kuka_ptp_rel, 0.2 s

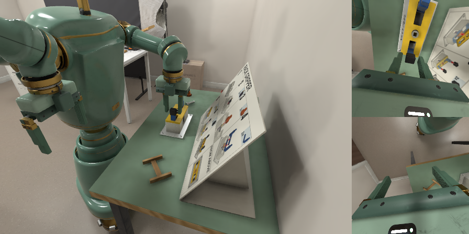R joints 36 131 -26 144 -84 74 -171, 287 -379 973, 0 0 -100, 0 100 0, 110. L joints 90 -6 -72 78 122 -133 38, 479 -90 909, 0 0 -100, 100 0 0, 41. Torso joints 232. Base. Camera 659 -643 1254, -25 80 -55, 96 29 -1

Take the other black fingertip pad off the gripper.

L: PTP_REL {A1 -0.38, A2 -0.18, A3 -0.06, A4 -0.24, A5 -0.64, A6 0.29, A7 -0.35}
